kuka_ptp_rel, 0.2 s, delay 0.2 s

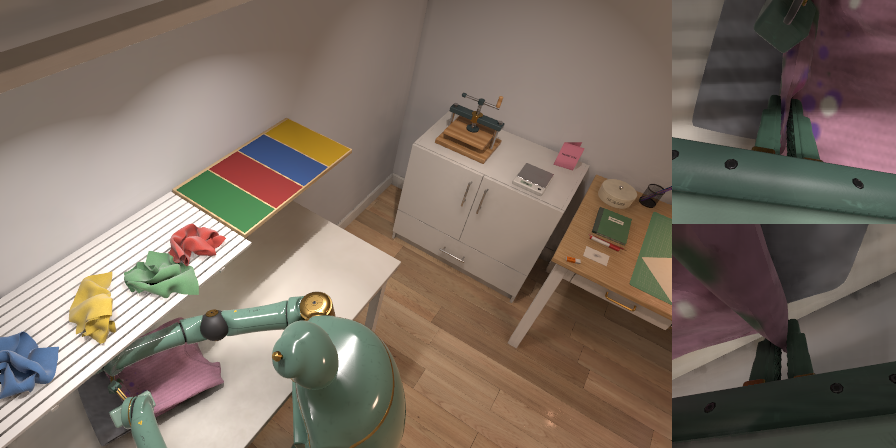R joints 92 5 -66 34 57 -96 -64, 777 -230 874, 44 -44 -78, 81 57 14, 8. L joints 106 7 -103 67 101 -50 22, 666 -74 873, 39 -45 -81, -81 -58 -7, 8. Torso joints 215. Base. Camera 209 584 2302, -11 -70 -70, -99 8 8

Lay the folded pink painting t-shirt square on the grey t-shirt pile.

R: PTP_REL {A1 -0.02, A2 0.07, A3 0.01, A4 0.02, A5 0.01, A6 0.06, A7 -0.05}
R: GRIP(6.5)
L: PTP_REL {A1 -0.01, A2 -0.12, A3 0.00, A4 -0.14, A5 0.03, A6 -0.05, A7 -0.01}
L: GRIP(6.3)
SET_base({forward 13.5, left 8.8, turn_left 0.00})
